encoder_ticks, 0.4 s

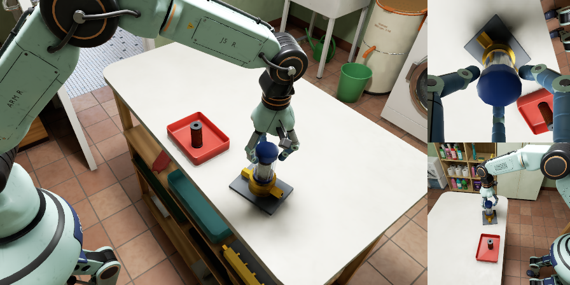R joints 21 32 79 3 63 -147, 528 -201 151, -1 0 -100, -58 82 1, 57, tips 0 -36 146, 32 19 146, -32 18 146. Torso joints 280. Camera 137 -587 720, 37 60 -71, 85 -53 -1
2284,2416,2941,2080,2760,374,57,0,-36,146,32,19,146,-32,18,146,280

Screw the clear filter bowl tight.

2282,2418,2938,2077,2763,653,39,0,-33,147,31,18,147,-30,17,146,280
